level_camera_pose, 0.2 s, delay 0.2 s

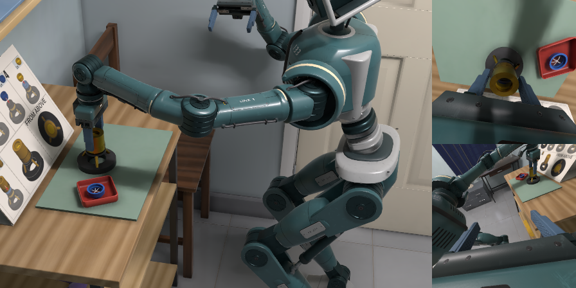R 64 867 1898, -22 38 -90, -95 11 28, 110. L -296 1004 1479, 0 100 0, -22 0 -98, 60. Base. Camera 1090, 1 56 83, 100 -2 0
R516717725478538410405511528110 L426751620500600500478500402060 B500500500

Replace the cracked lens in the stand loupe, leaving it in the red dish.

L426750620500600500542500409060
